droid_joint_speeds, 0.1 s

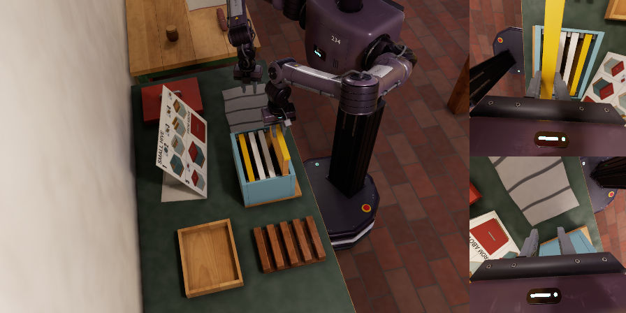R joints 101 81 -118 140 -78 -12 106, 280 -281 242, -1 0 -100, -67 74 0, 35. L joints 115 19 -109 115 -71 16 68, 385 32 331, 0 1 -100, 90 -44 0, 22. Torso joints 865. Base. Camera 1013 791 1519, -30 -52 -80, -80 60 -9

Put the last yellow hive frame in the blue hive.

[0.00, -0.02, 0.00, 0.00, 0.00, 0.01, 0.02, 0.68, -0.13, -0.39, 0.07, -0.09, 0.05, -0.09, 0.31, 1.00, -0.001, 0.000, 0.000, 0.00]
